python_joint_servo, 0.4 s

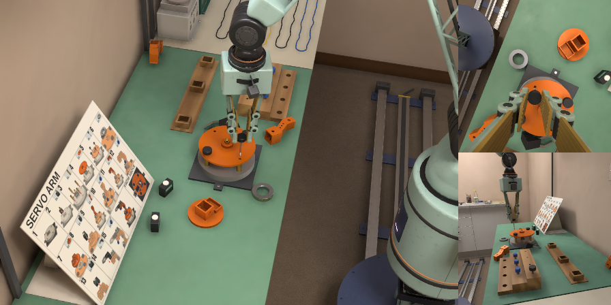R joints -2 22 126 -1 32 -103, 604 16 172, 0 -1 -100, 96 28 0, 24. Torso joints 55. Base. Camera 419 1253 1339, 12 -70 -71, -98 -21 4
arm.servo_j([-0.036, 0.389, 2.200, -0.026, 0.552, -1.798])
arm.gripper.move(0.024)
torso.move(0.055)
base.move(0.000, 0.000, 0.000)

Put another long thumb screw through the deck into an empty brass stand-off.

arm.servo_j([-0.038, 0.395, 2.204, -0.011, 0.541, -1.834])
arm.gripper.move(0.015)
